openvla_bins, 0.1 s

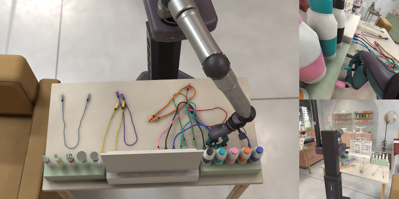R 304 221 1838, 0 74 67, -100 -2 2, 1, tips 15 35 106, 19 57 108, 6 45 63, -10 43 55, -22 42 50. Base. Camera 2581, -1 -44 -90

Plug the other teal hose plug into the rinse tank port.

128 127 128 128 128 128 0 128 128 128 128 128 128 128 128 128 128 128 128 128 128 128 128 128 128
